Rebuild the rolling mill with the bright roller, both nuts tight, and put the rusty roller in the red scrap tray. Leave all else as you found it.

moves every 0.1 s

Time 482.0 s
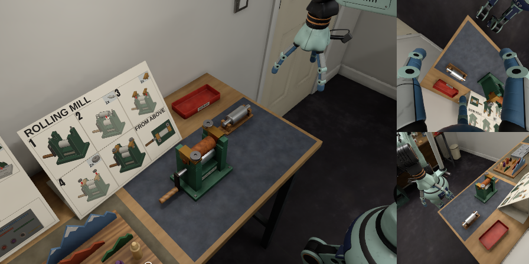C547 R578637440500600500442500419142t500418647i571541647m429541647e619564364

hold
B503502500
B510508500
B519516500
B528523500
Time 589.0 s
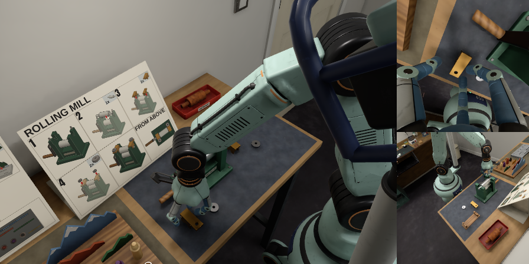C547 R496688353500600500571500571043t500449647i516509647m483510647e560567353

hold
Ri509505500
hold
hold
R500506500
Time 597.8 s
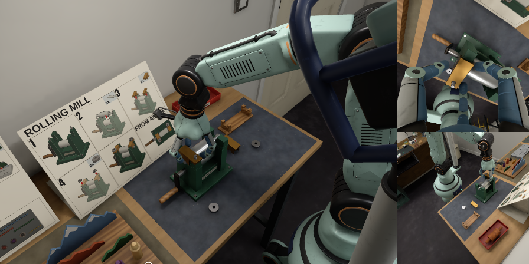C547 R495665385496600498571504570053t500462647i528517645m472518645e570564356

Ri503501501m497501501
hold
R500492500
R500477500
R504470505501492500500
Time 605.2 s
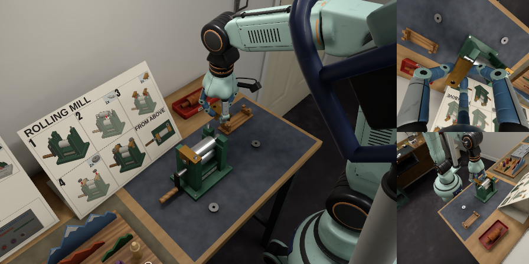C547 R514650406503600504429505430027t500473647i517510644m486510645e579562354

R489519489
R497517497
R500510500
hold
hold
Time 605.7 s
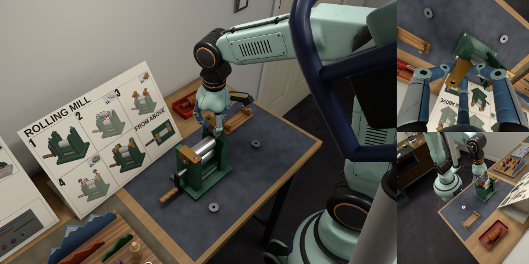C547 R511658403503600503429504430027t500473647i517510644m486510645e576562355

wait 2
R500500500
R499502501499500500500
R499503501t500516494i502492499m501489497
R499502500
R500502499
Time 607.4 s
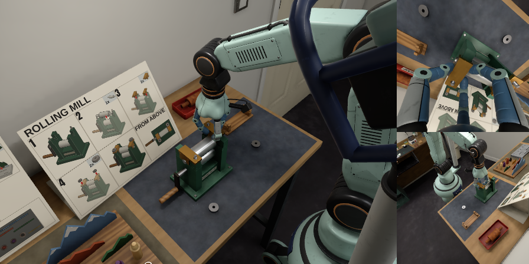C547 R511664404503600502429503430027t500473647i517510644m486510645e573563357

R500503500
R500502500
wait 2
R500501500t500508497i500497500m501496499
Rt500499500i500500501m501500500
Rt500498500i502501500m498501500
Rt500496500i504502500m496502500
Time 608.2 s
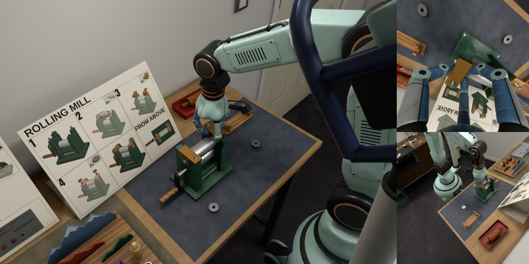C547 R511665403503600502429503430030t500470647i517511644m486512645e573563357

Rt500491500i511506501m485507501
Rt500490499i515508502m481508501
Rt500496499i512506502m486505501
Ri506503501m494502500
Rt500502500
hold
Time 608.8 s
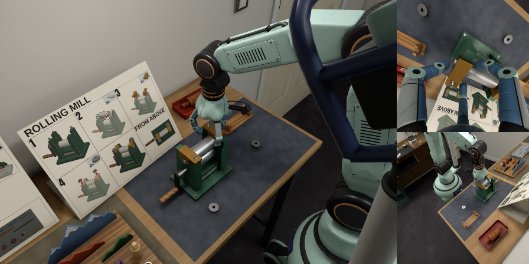C547 R511666404503600502429504430057t500463646i531518646m469519646e573563357

R500491500
R500476500
R510470505500498500500
R528475515499495500500
R543483524499493501500
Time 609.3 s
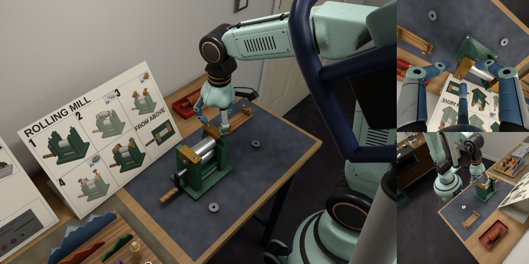C547 R516655407502600502432503427056t500464647i531518646m469518646e579562354

R552493529500491500500
R557501531500489500500
R557507531500489500500
R548520527500489499500
R535540520500489499500
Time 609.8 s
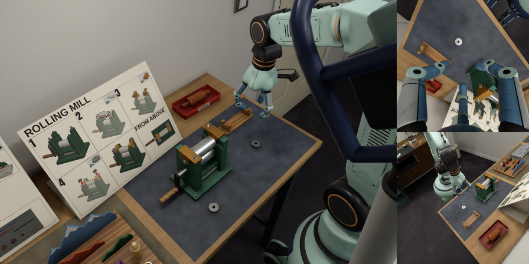C547 R543655421500600501445500416056t500464647i531518646m469518646e582561350

R519553511500490499500
R507558505500492500500
R501552501501495500500
R500544499
R500534499
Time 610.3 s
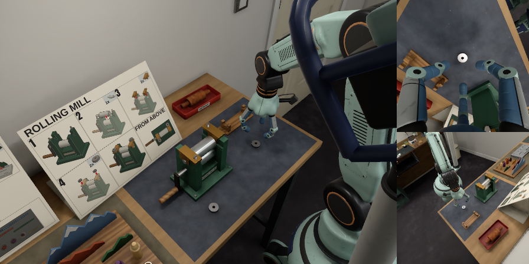C547 R550685425500600500458500409056t500464647i531518646m469518646e575564364

R500525500
R500515500
R500507500
hold
hold
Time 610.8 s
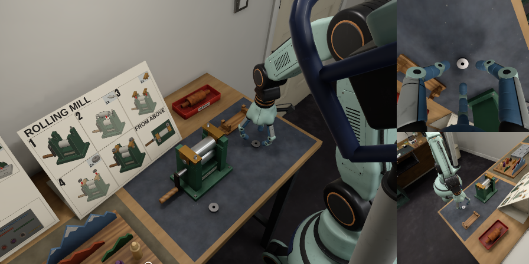C547 R550692425500600500458500409056t500464647i531518646m469518646e573566369

hold
hold
R500512500
R500523500
R500523500
R500517500
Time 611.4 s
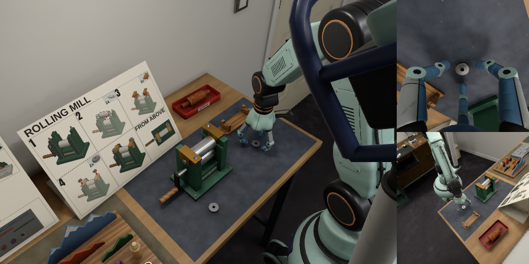C547 R550698425500600500458500409056t500464647i531518646m469518646e570568374

R500510500
hold
hold
hold
Rt500505500i496498500m503497500
hold
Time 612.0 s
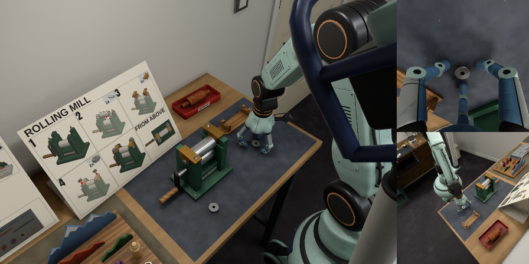C547 R550702425500600500458500409055t500465647i531518646m470518646e569569376

Rt500505500i496498500m503497500
Rt500505500i496498500m504498500
Rt500505500i496498500m504498500
Rt500505500i496498500m504498500
Rt500505500i497497500m504498500
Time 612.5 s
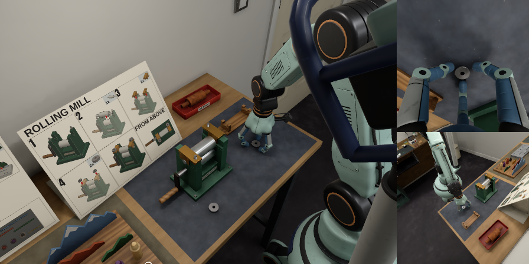C547 R550702425500600500458500409041t500472647i525515646m475515646e570569376

Rt500505500i497497500m504498500
Rt500505500i497498500m504498500
Rt500505500i496498500m504498500
Rt500505500i496498500m504498500
Rt500505500i496498500m504498500
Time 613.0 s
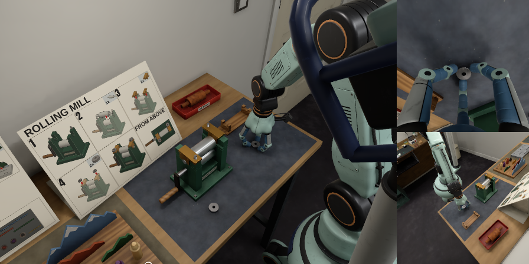C547 R550702425500600500458500409028t500480647i520512646m481511646e570569376

Rt500500499i501500500m504498500
Rt500503499i497498499m502499499
Rt500508497i491494496m508495496
Rt500511496i487492494m511493494
hold
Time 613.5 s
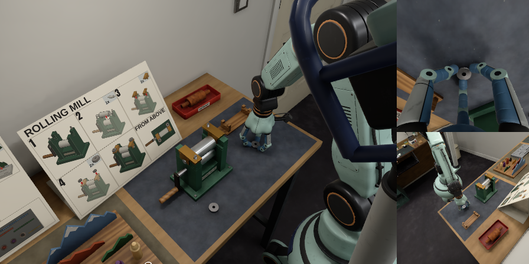C547 R550702425500600500458500409025t500482647i519511647m483511646e570569376

hold
hold
Rm510494495
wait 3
R500486500
R500470500
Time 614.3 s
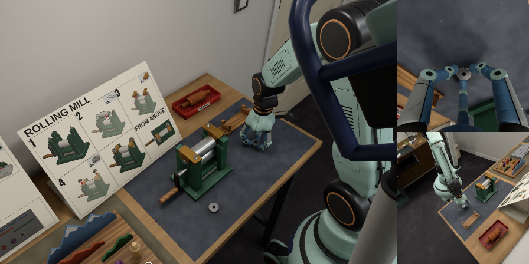C547 R550700425500600500458500409024t500482647i519511646m483510646e570569374

R500456499
R500448499500498500500t500510495i488493494m511493495
R500444500499490500500t500511495i486492493m512492494
R499441500499480499500t500512494i484491492m514491493
R494442498500474499500t500513494m515491492
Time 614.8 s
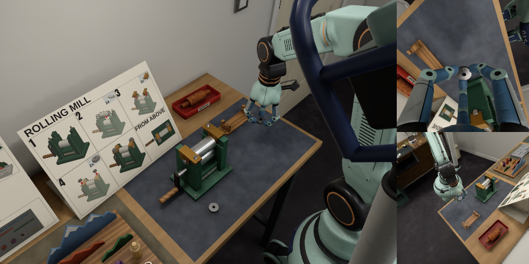C547 R549668425500600501477501403024t500482646i519511646m483510646e579562357

R486444495500472500500
R470459489499472500500i484490492
R455475484499471500500
R447489482499472500500
R444496481499472500500
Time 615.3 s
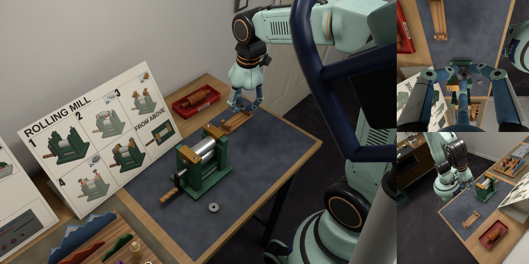C547 R529652417500600500529500404023t500482646i519511646m483510646e581561352

R447500481500474500500
R453502484500477501500
R462505487499482501500
R471509490499486501500
R482513493
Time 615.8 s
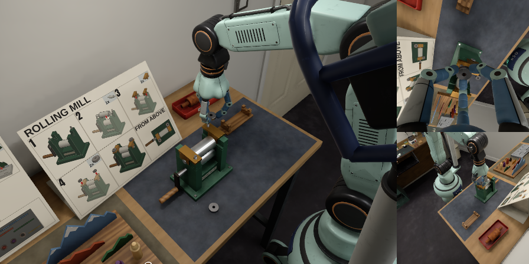C547 R508655410501600500560500420023t500482646i519511646m483510646e573564358

R492514497500497501500
R498508499t500510495i487492493m512492493
Rt500508496i489493495m510494495
R500500500
hold
hold
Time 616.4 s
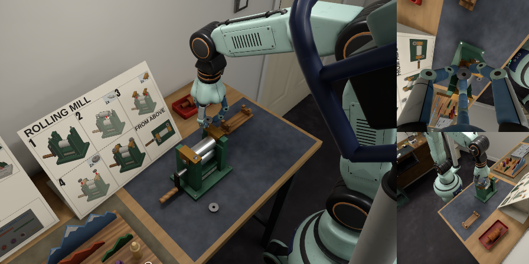C547 R507658410500600500561500421024t500482646i519511646m483510646e572564359

hold
R500501501
R501502501
R501503501
R500504501
R500505500
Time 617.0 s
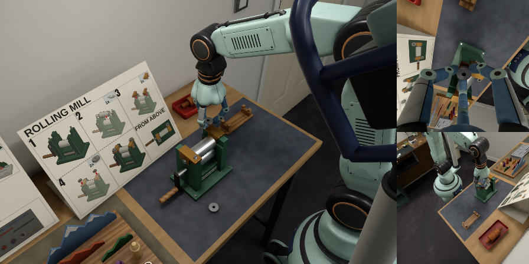C547 R507659410500600500561500421024t500482646i519511646m483510646e571564360

R500504500
R500504500
R500504500
hold
R500500500t500510496i487492493m512493494
Ri486491493
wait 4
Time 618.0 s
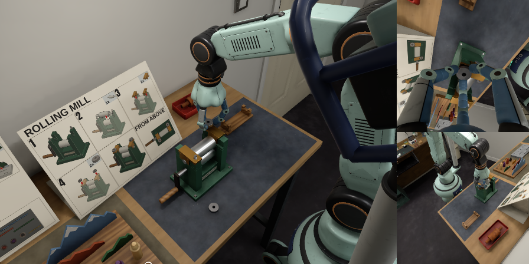C547 R507660410500600500561500421024t500482646i519511646m483510646e571564360

R500500500500525500500t500509497i489493495m510494496
R500500500499550500500
R501500500499558500500t500509496i487494494m510493495
R501501500500559500500t500511495i485493493m511492494
R501501499500559500500t500513494i484492492m513491493
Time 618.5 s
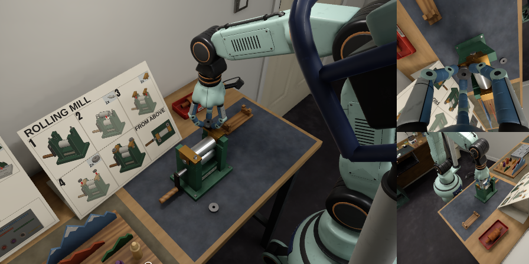C547 R507660410500600500473500404024t500482647i519510646m483510646e571564360

R501500499499559500500i483492491m514491492
R500500499499559500500i484492492
R500501499500558500500
R500501499500559500500
R499500499500560501500
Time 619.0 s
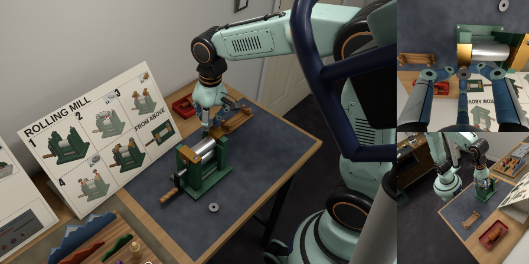C547 R508661410500600500402500482023t500482647i519510646m483510646e571564360

R499500499499559501500
R499501499499560501500
R499501500500560500500
R498500500500559500500
R498500500500560501500
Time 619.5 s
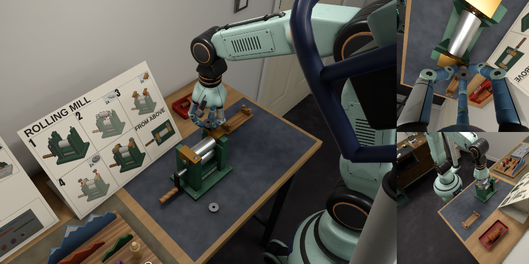C547 R508661410501600500441500581023t500482647i518510646m483510646e571564360

R499501501500559501500
R499501501500559501500
R499500501500560501500
R499500501500559501500
R499501502500560500500
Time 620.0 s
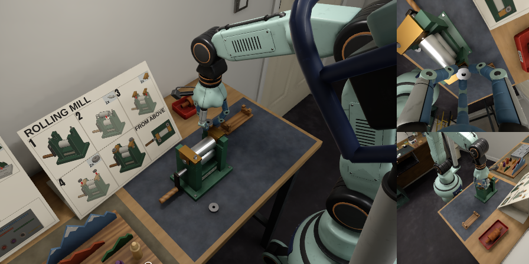C547 R508661409500600500547500588023t500482647i519510646m483510646e571564360

R500501502500558500500
R500500502500560500500
R500500502500559501500
R501501501500559500500
R501501501500559500500
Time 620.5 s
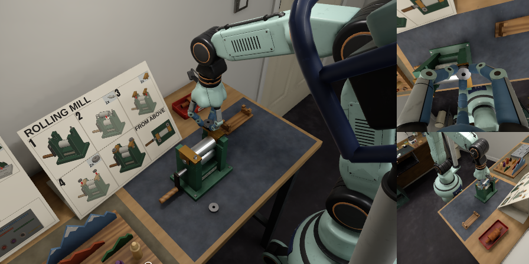C547 R507661410500600500600500496023t500482647i519510646m483510646e571564360

R501501501500555500500
R501500501500534500500
hold
R501501501500502500500
hold
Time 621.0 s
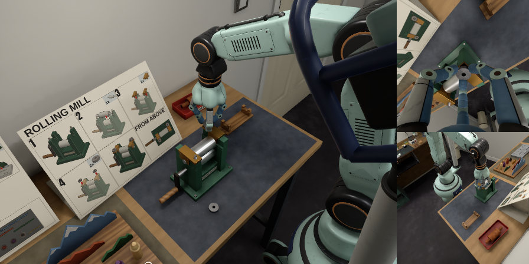C547 R507661410499600500589501455023t500482647i518510646m483510646e571564360

Rt500510495i488494495m510493495
R501501500500498499500t500504499i496498499m504498499
R501500500500492499500t500499500i501500500m499501500
R501500500500472500500t500497500i503502500m498502500
R501501500500452500500t500496500i504502500m497502500
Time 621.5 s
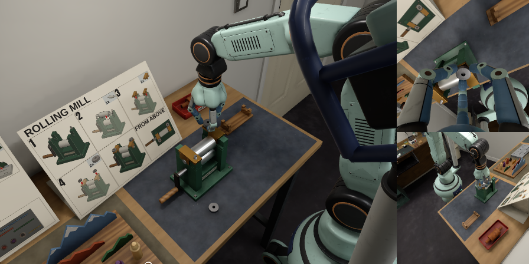C547 R507661410500600500599500483029t500479647i520512646m480511646e571564360

R501501500500442500500
R500500500501441500500i501500500
R500499501501442500500t500497500i499500500
R500499500500440500500i499500500
R500500500500441500500m499501500
